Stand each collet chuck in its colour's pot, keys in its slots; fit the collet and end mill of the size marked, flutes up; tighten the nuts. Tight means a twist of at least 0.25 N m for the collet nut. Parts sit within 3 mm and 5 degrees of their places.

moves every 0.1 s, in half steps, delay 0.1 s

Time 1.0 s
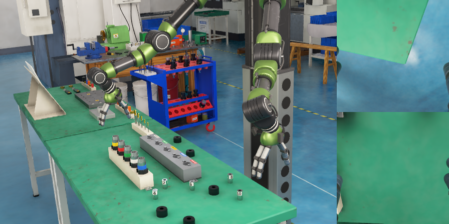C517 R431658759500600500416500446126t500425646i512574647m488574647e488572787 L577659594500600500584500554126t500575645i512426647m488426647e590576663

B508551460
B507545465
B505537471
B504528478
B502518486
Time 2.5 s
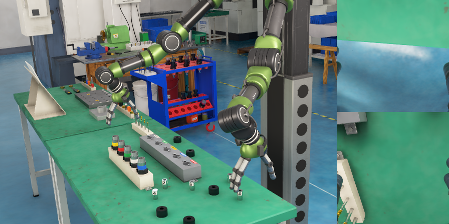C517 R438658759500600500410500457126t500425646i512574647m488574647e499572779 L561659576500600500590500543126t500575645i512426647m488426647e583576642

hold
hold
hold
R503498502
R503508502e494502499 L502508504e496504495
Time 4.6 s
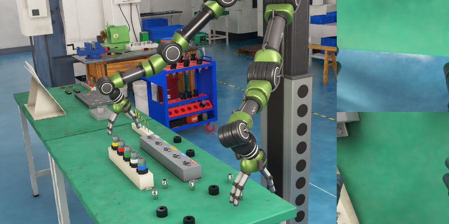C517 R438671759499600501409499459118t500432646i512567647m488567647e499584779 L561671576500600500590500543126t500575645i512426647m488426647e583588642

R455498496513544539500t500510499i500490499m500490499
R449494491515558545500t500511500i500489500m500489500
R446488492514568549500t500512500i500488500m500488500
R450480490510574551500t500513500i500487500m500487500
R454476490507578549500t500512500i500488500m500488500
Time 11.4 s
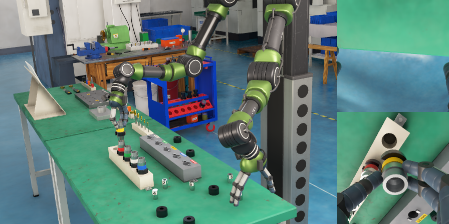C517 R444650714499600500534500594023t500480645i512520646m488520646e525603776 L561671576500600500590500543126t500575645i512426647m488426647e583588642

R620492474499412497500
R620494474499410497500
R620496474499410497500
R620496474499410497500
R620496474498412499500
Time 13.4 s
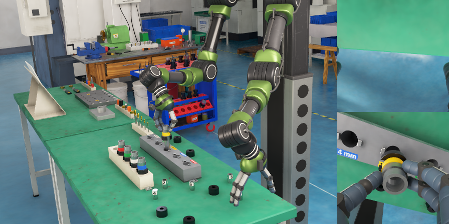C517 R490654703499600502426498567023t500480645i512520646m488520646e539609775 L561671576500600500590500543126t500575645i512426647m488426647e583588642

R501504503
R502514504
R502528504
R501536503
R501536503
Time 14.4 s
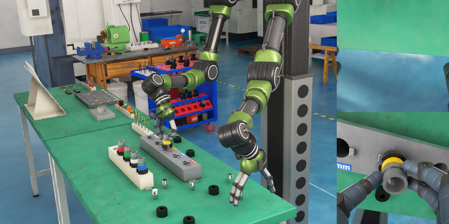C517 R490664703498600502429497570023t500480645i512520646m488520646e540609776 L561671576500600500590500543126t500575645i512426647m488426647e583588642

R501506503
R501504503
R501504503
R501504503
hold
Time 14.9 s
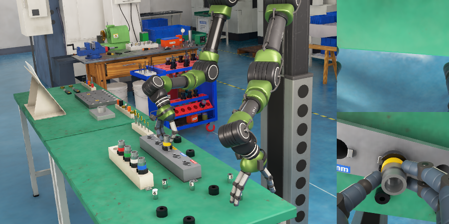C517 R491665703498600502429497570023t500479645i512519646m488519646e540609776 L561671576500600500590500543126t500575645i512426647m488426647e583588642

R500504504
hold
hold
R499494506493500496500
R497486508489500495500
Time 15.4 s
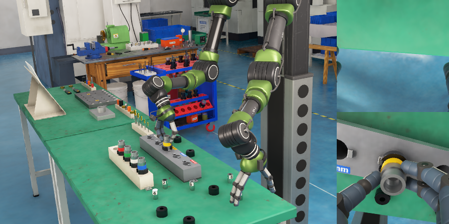C517 R491666702497600502429497570023t500479645i512518645m488519646e540609776 L561671576500600500590500543126t500575645i512426647m488426647e583588642

R497488508489500495500
R500492504
R501498503497500498500
R502502501
R502504501
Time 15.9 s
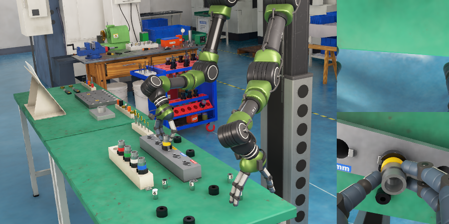C517 R490665703500600497429502570023t500479645i512519646m488519646e540610777 L561671576500600500591500543126t500575645i512426647m488426647e583588642

R502502501
R501502503
hold
hold
R502498504
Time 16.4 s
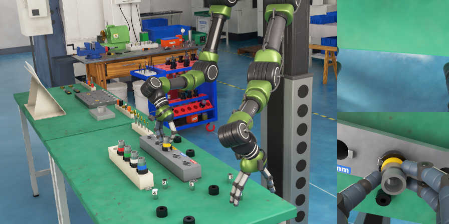C517 R490666703500600497429502570023t500479645i512519646m488519646e540610777 L561671576500600500590500543126t500575645i512426647m488426647e583588642

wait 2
R502502504t500507498i500494498m500494498
Rt500501500i500499500m500499500
Rt500499500i500502500m500502500
R502496504t500498500i500503500m500503500
R502478504t500497500i500504500m500504500
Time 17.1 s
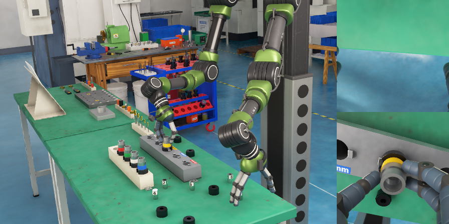C517 R490667703500600497429502570027t500476645i512521646m488521646e540610777 L561671576500600500590500543126t500575645i512426647m488426647e583588642

R498454503500502500500t500494500i500508500m500507500
R489436503500516500500t500493500m500507500
R472432499500534500500t500496500
R444446498500556500500
R415464496501572498500
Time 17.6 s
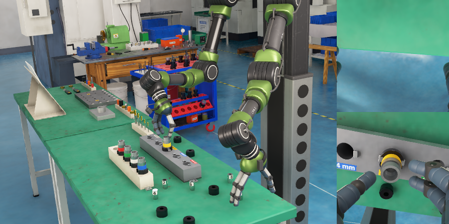C517 R486656703500600498440502580041t500470645i512528646m488528646e539609777 L561671576500600500591500543126t500575645i512426647m488426647e583588642

R393480497501582498500
R383488498501588498500
R380490496502590501500
R380492496502592501500
R381492494502590501500
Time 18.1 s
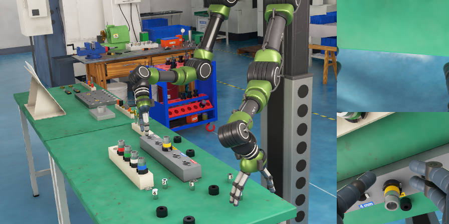C517 R464654701501600499495501600042t500470645i512529646m488529646e530605774 L561671576500600500591500543126t500575645i512426647m488426647e583588642

R383494495501588503500
R392496496501582503500
R405504497501572503500
R434514499501556503500
R462524500501538503500
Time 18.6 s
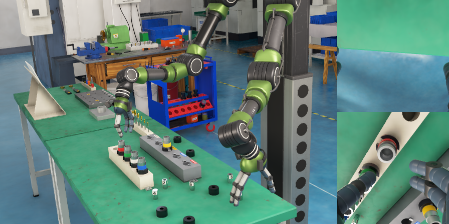C517 R443654700501600500547499588042t500470645i512529646m488529646e521598768 L561671576500600500590500543126t500575645i512426647m488426647e583588642

R485522502499522502500
hold
hold
hold
hold
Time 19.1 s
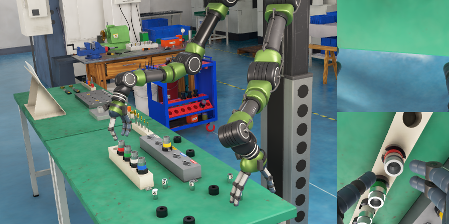C517 R441657700500600500556500583042t500470645i512529646m488529646e520597767 L561671576500600500590500543126t500575645i512426647m488426647e583588642

hold
R502514504t500502500i500499500m500499500
R502530504t500505499i500497500m500497500
R502544504502500501500t500501500i500499500m500499500
R502548504i500500501
R501544503
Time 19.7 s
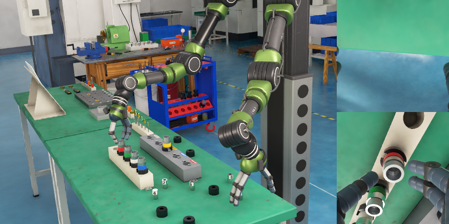C517 R441663700500600500556499583038t500472645i512527646m488527646e520596767 L561671576500600500590500543126t500575645i512426647m488426647e583588642

R501534503
R501522503
hold
hold
hold
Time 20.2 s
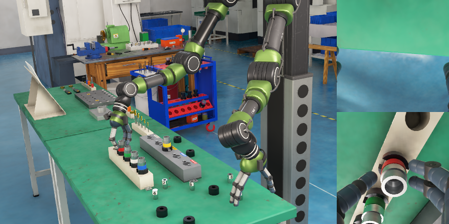C517 R441668700500600501556500583039t500472645i512528647m488527646e519596766 L561671576500600500590500543126t500575645i512426647m488426647e583588642

hold
Rt500504501i500494500m500496501
hold
Rt500505500i500494499m500496500
Rt500506500i500494500m500495500
Rt500506500i500494500m500494500
Rt500501500
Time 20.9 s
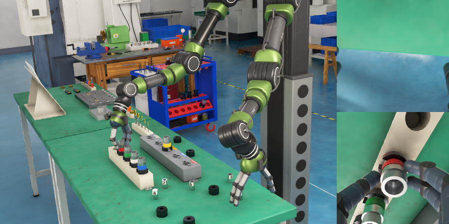C517 R441668700500600501556500583027t500477646i512521647m488522647e519596766 L561671576500600500590500543126t500575645i512426647m488426647e583588642

Rt500504498i500497499m500497499
Rt500511496i500493497m500493497
Rt500518493i500489495m500489495
R501494503t500519493i500488496m500487496
R502476504i500488496m500487496
R502452504
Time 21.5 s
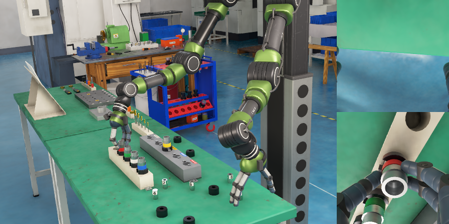C517 R441668700500600501556499583023t500480645i512519646m488521647e519596766 L561671576500600500591500543126t500575645i512426647m488426647e583588642

R502426501t500516494m500485495
R504410500499496502500
R522410490500480500500
R547422478498462499500
R583446458500442500500
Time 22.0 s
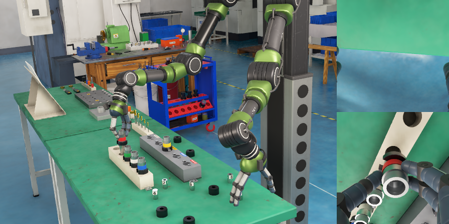C517 R444653699500600500548500588023t500480645i512519646m488522647e521598767 L561671576500600500590500543126t500575645i512426647m488426647e583588642

R612466442500426500500
R631482431500418500500
R640490427498414499500
R642492424499412497500
R643494427499410497500
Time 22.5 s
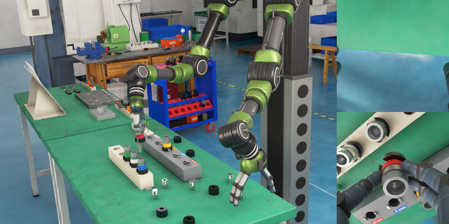C517 R468650685499600500496500600023t500480645i512518646m488522647e529601764 L561671576500600500590500543126t500575645i512426647m488426647e583588642

R644494425499410497500
R644494425498412499500
R641494426498412499500
R637494428498416499500
R623496435501424498500
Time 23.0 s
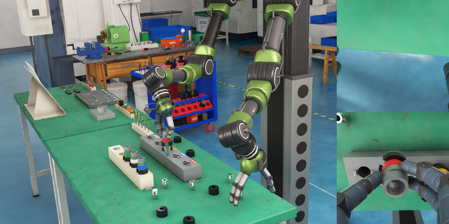C517 R496650670499600500439499580023t500480645i512518646m488522647e535598756 L561671576500600500591500543126t500575645i512426647m488426647e583588642

R606504448501434498500
R572514465501452498500
R541522483498468499500
R517518496
R506508501498492499500
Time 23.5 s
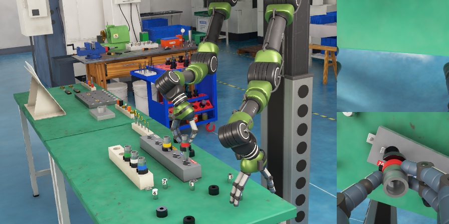C517 R510653662499600500417499556023t500480645i512518646m488522647e537595749 L561671576500600500590500543126t500575645i512426647m488426647e583588642

R503500502
hold
hold
hold
R502494501502504504500
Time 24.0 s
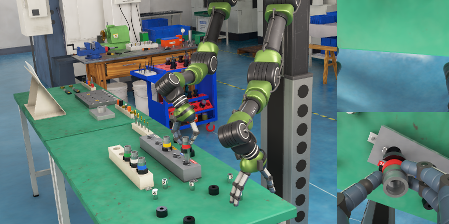C517 R510654662500600500416500555023t500480645i512518646m488522647e537594748 L561671576500600500591500543126t500575645i512426647m488426647e583588642

R500496500504506505500
R500506500
R501518503
R501530503
R501536503
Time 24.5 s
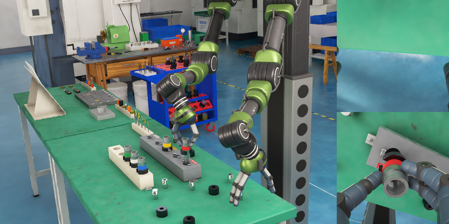C517 R510657662498600502418497557023t500480645i512518646m488522647e538594747 L561671576500600500590500543126t500575645i512426647m488426647e583588642

R502538504
R502534504t500515495m500484494
R502526504
R502518504
R501512503
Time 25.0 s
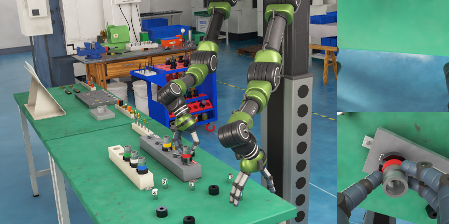C517 R510665662498600502418497557023t500480645i512518646m488521647e537593746 L561671576500600500591500543126t500575645i512426647m488426647e583588642

R501510503
R501506503
R501504503
hold
R502498504
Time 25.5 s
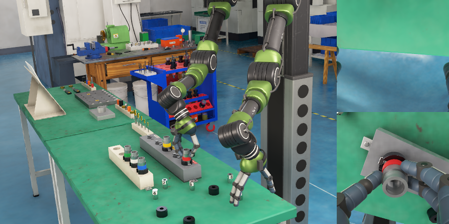C517 R510667662498600502418497557023t500480645i512518646m488521647e537592746 L561671576500600500590500543126t500575645i512426647m488426647e583588642

hold
hold
hold
R502500504t500512496i500491497m500488496 L490494515497492501500t500496500i500504500m500504500
Rt500504499i500497499m500496499 L477492526492486505500t500488500i500512500m500512500
Rt500499500i500501500m500501500 L468492536482486514500t500488500i500512500m500512500
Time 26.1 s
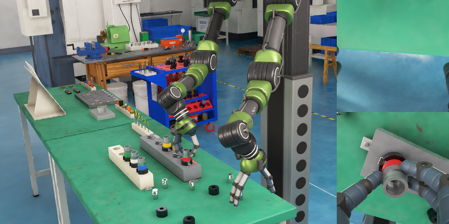C517 R510667662498600502418497557023t500480645i512518646m488522647e537592746 L560671577500600500590500544126t500573646i512429647m488429647e583590644

R502494504t500498500i500502500m500502500 L465492542469486523500t500489500i500511500m500511500
R502474504t500497500i500503500m500503500 L449490558461474532500t500489500i500511500m500511500
R500452507500502500500t500496500i500504500m500504500 L433484573461458539500t500489500i500511500m500511500
R495432523500510500500t500492500i500509500m500507500 L418482586471440543500t500489500i500511500m500511500
R488426549500520500500i500507500m500504500 L413480590485430543500t500489500i500511500m500511500
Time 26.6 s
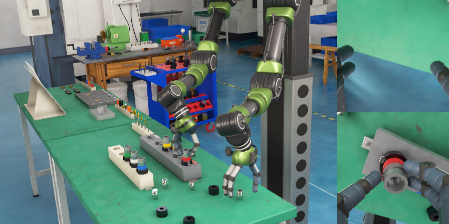C517 R510663662498600502418497557032t500476645i512523647m488526647e538594748 L549669586484596477578527557090t500554646i512447647m488447647e591606665

R476440591500532500500 L410480587500424538500t500489500i500511500m500511500
R465458627500542500500 L409480585512420534500t500489500i500511500m500511500
R458474653500550500500 L407480584526420526500t500489500i500512500m500512500
R457480667500552500500 L404480586536420518500t500488500i500512500m500512500
R457482671500554500500 L398480587545424507500t500498500i500501500m500501500
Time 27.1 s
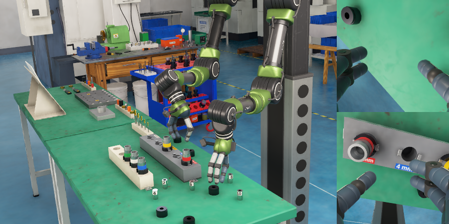C517 R504653682498600501435498576042t500470645i512529647m488529647e543608768 L531666603478592468530538588057t500538646i512464647m488464647e591609673

R456484673500554500500 L392478593552430497500t500492498i500506499m500506499
R454486672500554500500 L385478598554436482500t500498500i500501500m500501500
R454486672500554500500 L377476602552442474500t500491498i500507499m500507499
R454486672500554500500 L374474607540438478500t500498500i500503500m500503500
R454486672500554500500 L374474610525430487500t500495499i500504499m500504499
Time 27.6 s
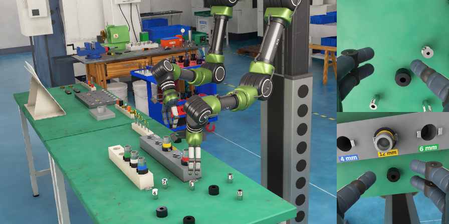C517 R494650715499600501467499594042t500470645i512529647m488529647e552615790 L509662621495600493486506599041t500529645i512470646m488470646e575601667

R454486674500554500500 L375474613512422496500t500491498i500508498m500508498
R454486674500554500500 L377474614504418500500t500501501i500501500m500501500
R456486673502554501500 L377474614501416503500
R455486670503554499500 L377476614501414503500m500496501
R455486670503554499500 L374476610501414503500i500498501m500498501
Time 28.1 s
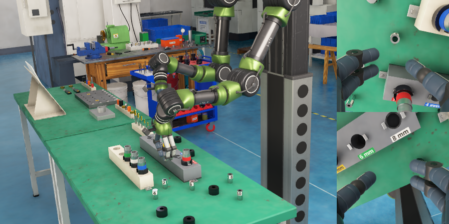C517 R485647749499600500503500600042t500470645i512529647m488529647e562617801 L484657644501600499437501578037t500527645i512474646m488474646e568601676

R452486671501554498500 L375478608500416504500
R452486671500554500500 L385482600500424504500
R454486672502554501500 L400488588500432504500
R457486671502554501500 L428502561500448504500
R456486668502552501500 L458518537498464503500
